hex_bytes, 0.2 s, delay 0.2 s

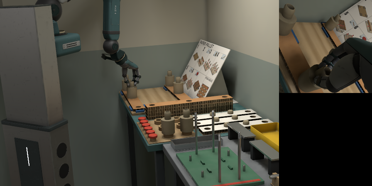R -69 474 1998, 0 100 0, 80 0 60, 17, tips 15 30 124, 22 62 125, 4 63 125. Base. Camera 563, -1 25 97, 100 6 0

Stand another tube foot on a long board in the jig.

801802803800800800CD47F478A80E80C84F80E80084180D800800800
